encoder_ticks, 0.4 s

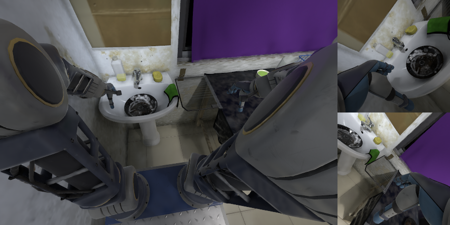R joints 25 -12 -25 133 37 40 -76, 456 -334 1054, 0 0 -100, 100 0 0, 81, tips 13 -10 103, 18 89 104, 3 89 105, -11 90 102. L joints 4 2 -10 133 44 12 -55, 598 193 991, 0 0 -100, -100 0 0, 81, tips 13 10 103, 18 -89 104, 3 -89 105, -11 -90 102. Torso joints 480. Camera 134 -11 1462, 59 -8 -80, -14 -99 0
2337,1908,1760,3561,2471,2500,1179,81,13,-10,103,18,89,104,3,89,105,-11,90,102,2091,2067,1934,3566,2552,2186,1428,81,13,10,103,18,-89,104,3,-89,105,-11,-90,102,480

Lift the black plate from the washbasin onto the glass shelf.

2333,1932,1915,3591,2431,2374,1479,80,13,-6,104,18,86,106,3,87,105,-11,87,102,2029,2123,1876,3519,2416,2182,1712,80,13,6,104,18,-86,106,3,-87,105,-11,-86,102,480
